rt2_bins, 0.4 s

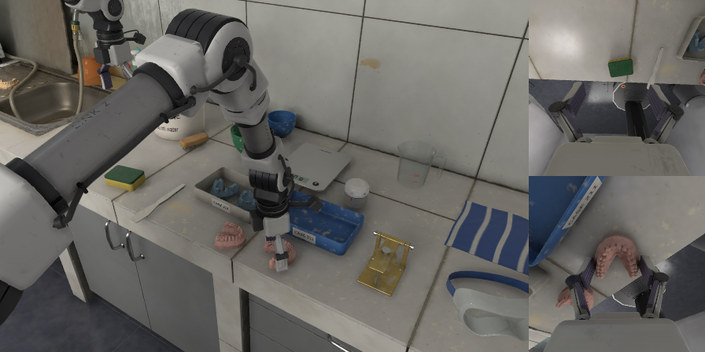R 596 -287 17, 6 -5 -100, -67 -75 0, 73. L 680 248 248, 0 0 -100, 0 -100 0, 96. Camera 13 -633 676, 70 45 -55, 54 -84 0

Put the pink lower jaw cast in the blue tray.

0 146 130 168 127 129 123 90 128 128 128 128 128 128 0
